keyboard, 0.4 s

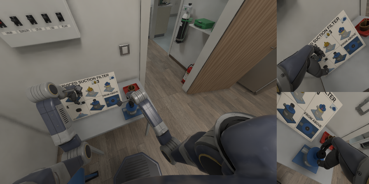R -54 604 384, 1 100 -1, -41 1 91, 41, tips 15 19 124, 24 75 125, 7 75 126, -10 40 64, -22 40 58. L -363 484 335, 0 100 0, 25 0 -97, 44, tips 15 -18 124, 23 -76 125, 6 -77 125, -10 -41 66, -21 -39 59. Base. Camera 750, 0 78 63, 100 0 0

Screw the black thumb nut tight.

R> w1 q46 x1 little 1 0 1
